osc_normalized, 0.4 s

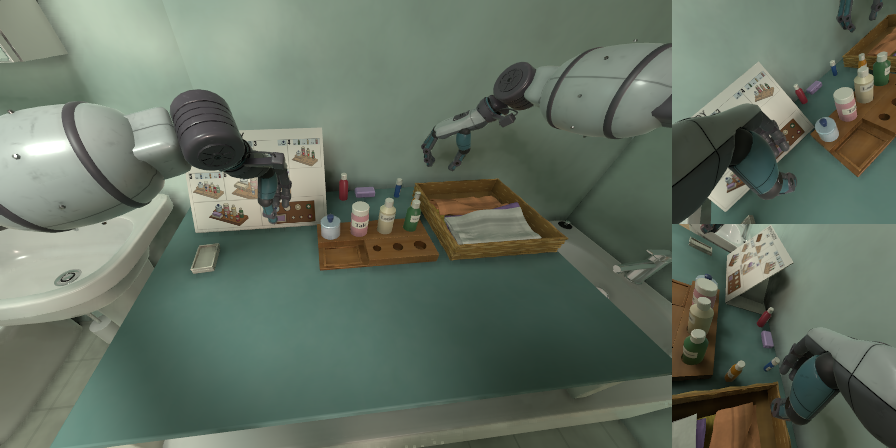R 897 -407 175, 9 -7 -99, 59 81 0, 44, tips 21 26 153, 30 90 154, 6 90 154. L 706 86 178, 0 -1 -100, -96 26 0, 41, tips 22 -27 153, 30 -88 155, 5 -89 154. Base. Head -6 41. Camera 239 -8 528, 75 -7 -66, -10 -100 0

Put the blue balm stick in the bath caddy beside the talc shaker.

[0.193, 0.269, -0.065, -0.023, -0.021, 0.265, 0.25, 0.000, 0.000, 0.000, 0.000, 0.000, 0.000, 0.000, 0.000, 0.000, 0.010, 0.402, -0.076, -0.003, -0.003, 0.193, 0.31, 0.000, 0.000, 0.000, 0.000, 0.000, 0.000, 0.000, 0.000, 0.000, 0.000, 0.000, 0.000, 0.000, 0.000]
